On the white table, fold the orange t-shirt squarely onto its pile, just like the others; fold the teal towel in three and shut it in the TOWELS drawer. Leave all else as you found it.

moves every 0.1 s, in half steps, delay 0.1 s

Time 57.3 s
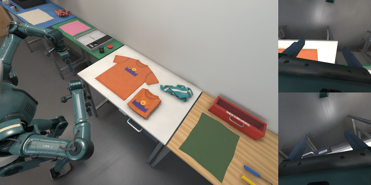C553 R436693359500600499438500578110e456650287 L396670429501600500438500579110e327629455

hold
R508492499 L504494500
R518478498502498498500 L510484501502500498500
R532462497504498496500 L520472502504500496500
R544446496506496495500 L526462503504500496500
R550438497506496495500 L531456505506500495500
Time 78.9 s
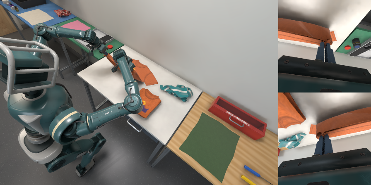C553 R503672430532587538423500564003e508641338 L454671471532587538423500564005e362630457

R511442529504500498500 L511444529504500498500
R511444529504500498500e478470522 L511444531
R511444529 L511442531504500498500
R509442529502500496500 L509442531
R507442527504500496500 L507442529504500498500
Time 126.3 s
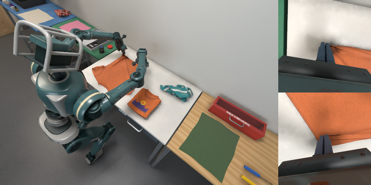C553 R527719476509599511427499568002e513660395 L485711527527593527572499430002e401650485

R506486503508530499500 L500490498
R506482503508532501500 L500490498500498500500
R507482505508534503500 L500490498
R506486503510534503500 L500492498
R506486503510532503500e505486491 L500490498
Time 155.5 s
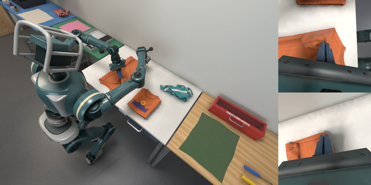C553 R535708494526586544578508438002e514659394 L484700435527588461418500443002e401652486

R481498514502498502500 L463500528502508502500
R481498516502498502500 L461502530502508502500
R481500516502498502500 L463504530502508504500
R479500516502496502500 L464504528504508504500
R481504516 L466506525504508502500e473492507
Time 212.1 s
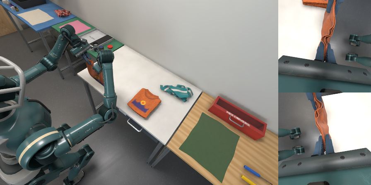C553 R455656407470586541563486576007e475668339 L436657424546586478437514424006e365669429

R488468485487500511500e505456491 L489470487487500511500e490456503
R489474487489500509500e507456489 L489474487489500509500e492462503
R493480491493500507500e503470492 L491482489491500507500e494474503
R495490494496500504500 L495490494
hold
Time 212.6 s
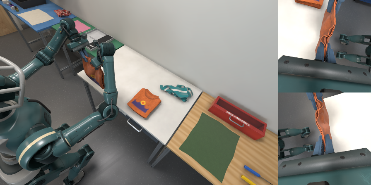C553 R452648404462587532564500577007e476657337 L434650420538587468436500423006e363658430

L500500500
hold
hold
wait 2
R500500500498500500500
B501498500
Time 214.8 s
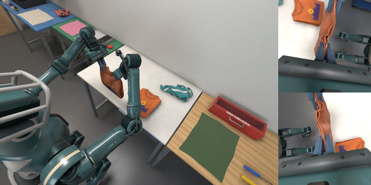C553 R484648384462587531564501577007e508656318 L466649401538587467436500424006e395658411

B505462500
B505463500
B505464499
B505465499
B505466499
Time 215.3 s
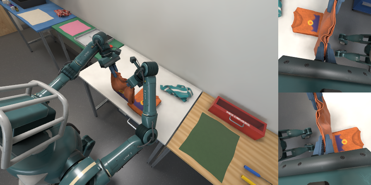C553 R502648374462587531564501577007e526656307 L483650390538586467435500424006e413658400

B505469500
B505472500
B504474500
B503477499
B503480500
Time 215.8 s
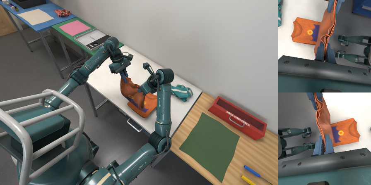C553 R516648365462587531565501576007e540656298 L498650381538587467435499424006e428658392

B502484500
B502488500
B501492500
B501495500
hold
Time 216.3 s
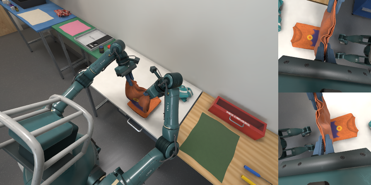C553 R523648360462587531565501576007e547656293 L505650377538587467435499424006e435658387

hold
hold
hold
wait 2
R498500498 L498500498 B501500500
R498500496 L498500496 B502500500
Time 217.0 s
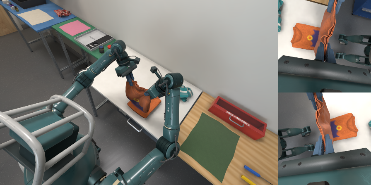C553 R524648360462587531565501576007e548656293 L506650377538586467435499424006e435658387

R497500494 L495500494 B504500500
R495500492 L493500493 B505500500
R493500491 L493500491 B506500500
R491500487 L491500487 B507500500
R488500485 L490500485 B508501500
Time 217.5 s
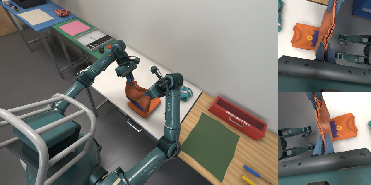C553 R524648360462587531565501576007e550657294 L506650377538586467435500424006e436659389

R488500485 L488500485 B509501500
R488500485e507500491 L487500485 B511501500
R488500481e509498489 L486500481 B512501500
R486500481 L486500479 B512501500
R482500480 L484500479 B513500500
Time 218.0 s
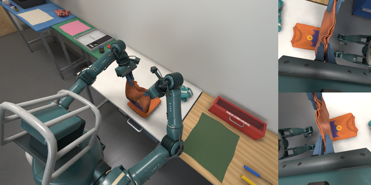C553 R524648360462587531565501576007e555658296 L506650377538587467435500424006e438661394

R484498477 L484500477 B514500500
R486500475 L484502475 B514501500
R482500476 L482500476 B515501500
R480500476 L480498476 B516501500
R481500474 L481500474 B516501500
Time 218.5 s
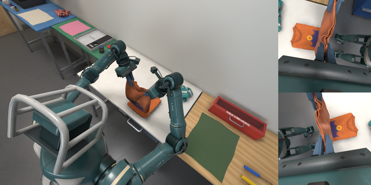C553 R524648360462587531565501576007e561660300 L506649376538587468435500424006e441662401

R481500474 L481502474 B516501500
R479498472 L479500474 B517501500
R479500474 L479500474 B517501500
R481500474 L481500474 B517501500
R479500472 L479500472 B516501500
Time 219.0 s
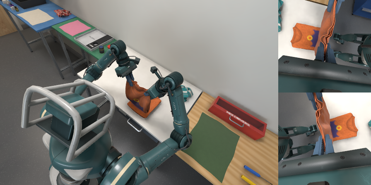C553 R524648360462587531565501576007e568662306 L506650377538587468435500424006e445664409

R481500474 L479500472 B516501500
R482500476 L479500474 B516501501
R482500476 L482500476498502502500 B516501501
R482500476 L484500475 B515501500
R484500475 L484500475 B515501500
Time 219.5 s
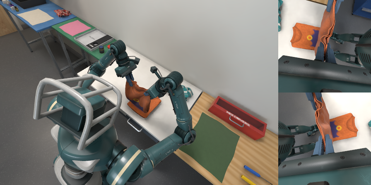C553 R524648360462587531565501576007e574662311 L506650377538587467435500424006e449664417

R484500475 L484498477 B514501500
R484500479 L484500479 B514501500
R484498479 L484500479 B513501500
R486498481 L486500481 B512501500
R488500483 L486500483 B510501500
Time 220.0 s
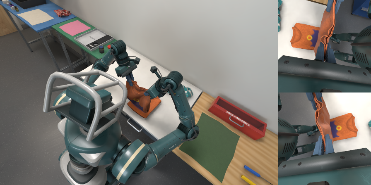C553 R524648360462587531565501576007e579662317 L506650377538587467435499424006e454664423

R488500485 L488500485 B509501500
R488500485 L489500487 B508500500
R491500489 L491500487 B508500500
R493500491 L493500489 B507500500
R493500493 L493500493 B505501500
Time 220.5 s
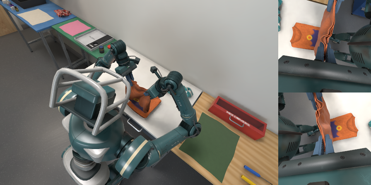C553 R524648360462587531564501576007e583661320 L506650377538587467435499424006e456663427

R495498492 L495498494 B503501500
L498498496 B502500500
R500500498 L500500496
hold
hold
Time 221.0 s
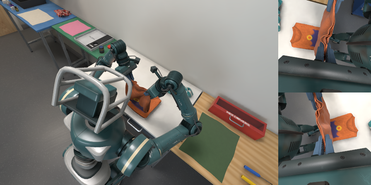C553 R524648360462587531564501576007e584661321 L506649377538587467435499424006e458663429

hold
R500500500
hold
hold
R500508500502500500500 L498506500500498500500
R498518500e510508481 L498514498e481502510
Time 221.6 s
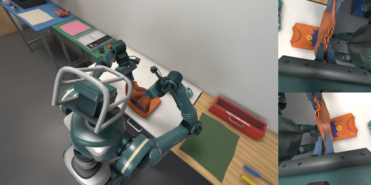C553 R524648360462587531564501576007e584661321 L506650376538587467435499424006e458663429

R498528498e517506468 L496522498e473504511
R498532498e517508466 L494524501e475506510
R498534500e517506464 L496526500e477508510
R498532502e518502462 L498526500498500500500e477508510
R500530500498500502500e513500467 L496526500e476510506
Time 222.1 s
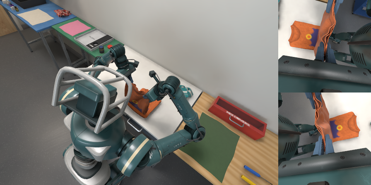C553 R523656360462587532564500576007e587663314 L505655376538587468436500423006e452664431

R500528500e508510477 L496526500498500502500e480510504
R502528502498500502500e507514487 L500526502496500502500e480508504
R505526506498500502500e503518492 L505524506496500502500e480508504
R509522511496500504500 L509522511496500502500e478502504
R514522517494500505500 L514522517496500504500e484508504
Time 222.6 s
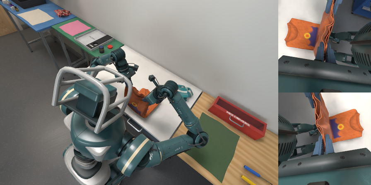C553 R524663360461587531564502576007e590665308 L505662377537586466436497423006e446667433

R518522522494500505500 L518520522494500505500
R520520524494500505500 L520520524492500505500
R521520526493500507500 L521520526493500507500
R521520526493500507500 L521520526493500507500
R520522524493500507500 L520522524493500507500
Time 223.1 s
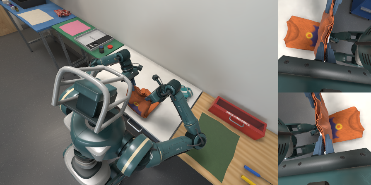C553 R528669366456586526564510576007e589670308 L510668383533586461436490424006e444671433

R520522524492500505500 L520522524493500507500
R520524522492500505500 L520524522493500507500
R518526522491500507500 L518526522493500507500e496506500
R518526522491500509500 L518526522493498507500e490494503
R518526522491500507500 L518524524491498507500e498500500
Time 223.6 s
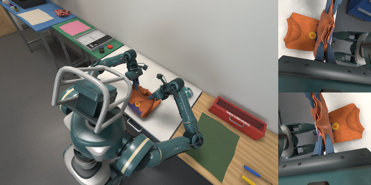C553 R534676373451585519563519575007e588675310 L515675389527585455437480425006e444674432

R518526522491500507500 L518524524491500507500e508508497
R518526524491500509500e498504504 L518528522491500509500e508510497
R520528524491500509500e500494502 L520528522489500509500e514514495
R518524520491502507500e498496504 L518524522491500507500e516514494
R511514513 L511516513494500505500e506506497
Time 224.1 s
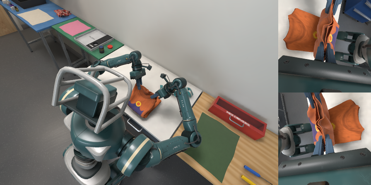C553 R539683380444582511561531573007e587677311 L520682396521582447439469427006e446676432

R502506504498500502500 L502506504
hold
hold
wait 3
R500498500 L500498498
hold
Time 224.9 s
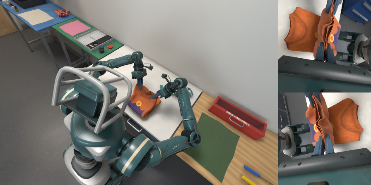C553 R540685381443581510560534572007e587677312 L522684398519581445440466428006e446677431

hold
hold
R507508505496500502500 L505506506496500502500
R511516511494500505500 L511514513494500505500
R516522517491500507500 L518524518493500507500
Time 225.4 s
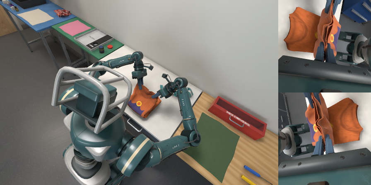C553 R541686382442581508560536572007e587677312 L522684398519581444440464428006e447677431

R520526520489500509500 L520526522491498509500
R520528522491500509500 L520528522489498509500
R520528520491500507500 L520528522489500509500
R518526520491500507500e494496517 L518526520491500509500e520496494
R518526520491500509500e495488515 L518526518493500509500e516488496
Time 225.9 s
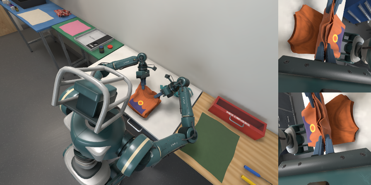C553 R546693387436577501557547568007e585679317 L528692404512576437443453432006e452679429

R516524519491500507500 L516524519493500507500e516494494
R516522517493500507500 L516524519491500507500
R513524515493500507500 L514524517491500507500
R513524515491500507500 L512524515493500507500
R510522515492500505500 L511522513495500507500
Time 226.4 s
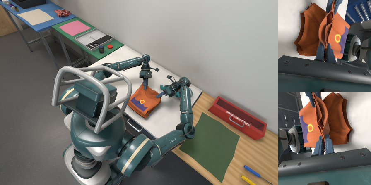C553 R551700392430572495553556564007e582678322 L532698409507572431447444437006e458678427

R509522513494500505500 L509520513495500507500
R507518509494502505500 L507516511494500505500
R505514508 L505512508496498502500
R502506504498500500500 L502508504
hold
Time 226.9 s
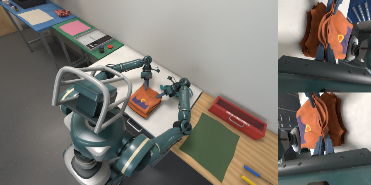C553 R552704395428569492551561561007e579679326 L534703412505568427450439439006e462679425

R500500500
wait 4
R502502502
hold
hold
hold
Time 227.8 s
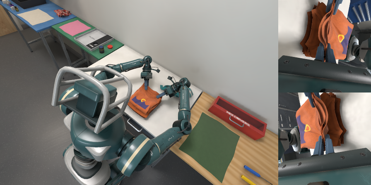C553 R553705395428569491551561561007e579679327 L534703412505569427450439439006e463679425

hold
R500502502500500502509 L502502502498502500510
R502504502498500502519 L502502502498502500520
R504504504 L502502504
R508500503500500500505 L501500510500500500512
R518494504 L502494520
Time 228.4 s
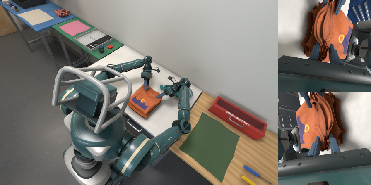C553 R553705396427568491550562560028e578679328 L534704413504568427449438440028e464678424

R529488505e499470510 L501488528
R535480505502500500500 L499482536502500500500
R541472504504500498500 L498476542504500498500
R540466502507500493500 L498466540507500493500
R534456501513500489522 L495456535513500491522
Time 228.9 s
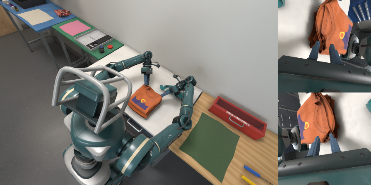C553 R563700397428569492551560561028e577672331 L534699422505569428448440439029e467673423

R526442495517500484500 L490440525519500486500e470462519
R517428490520500482539 L487428513521500484540e456458526
R506422483522500482500 L482424502522500482500e444464526
R496422478524500482540e531466447 L479422492522500480540
R488420475524500480532 L476420484522500478533
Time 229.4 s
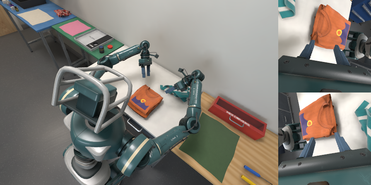C553 R567682394440579506559539571063e582663323 L531681426516580442441461429062e459663428

R483420471524500480533 L476422478522500480534
R481430472522500482500 L476430476522500482500
R479442474521500484500 L480442476520502482500
R482452478517500486500 L482454478515502487500
R486464483511500491500 L484464481511500491500
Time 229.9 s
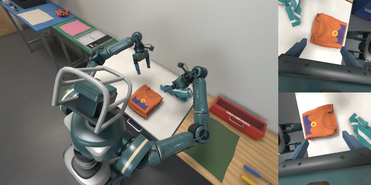C553 R562663387455586524564512576100e588655310 L524662420531586460436488424100e446656432

R491480491 L491480491
hold
R500500500500498500500
hold
R500500500500500500500
